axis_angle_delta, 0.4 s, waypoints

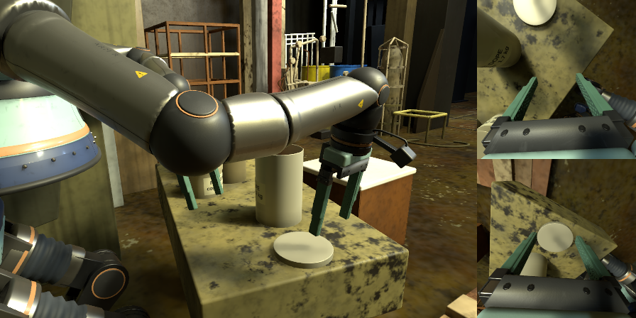R 480 -392 91, -4 18 -98, -99 -16 1, 80. L 344 -169 93, 13 -26 -96, -90 -44 0, 80. Camera 73 -753 357, 50 82 -28, 85 -53 -3

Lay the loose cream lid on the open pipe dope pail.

right position: 1.6 -0.3 -5.0; rotation: 0.11 -0.02 0.99 15.6
left position: 0.0 -0.4 -5.1; rotation: -0.11 -0.09 0.99 18.7
